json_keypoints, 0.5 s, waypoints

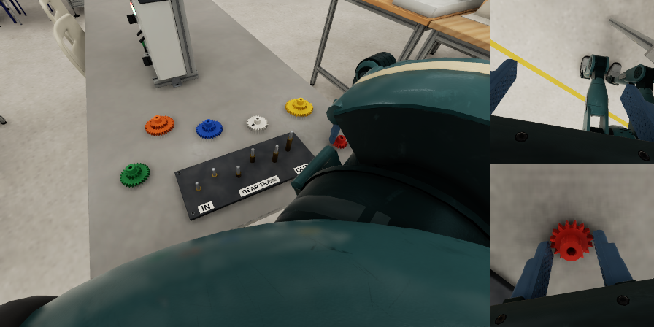R 178 -579 22, 0 0 -100, -74 -67 0, 44. L 376 347 338, 0 0 -100, 0 -100 0, 110. Base. Head -48 52. Camera 80 -56 476, 42 -46 -78, -74 -68 0
{"right": {"points": [178.3, -579.5, 142.4, 201.9, -557.9, 22.5, 155.0, -600.7, 22.3]}, "left": {"points": [376.1, 347.4, 458.5, 376.3, 282.4, 338.5, 376.2, 412.4, 338.5]}, "base": [0.0, 0.0, 0.000], "head": [-0.829, 0.900]}

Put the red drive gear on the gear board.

{"right": {"points": [179.7, -581.1, 142.5, 199.9, -562.6, 22.6, 159.8, -599.2, 22.5]}, "left": {"points": [376.1, 347.4, 458.6, 376.3, 282.4, 338.6, 376.2, 412.4, 338.6]}, "base": [0.3, 0.4, 0.000], "head": [-0.826, 0.901]}
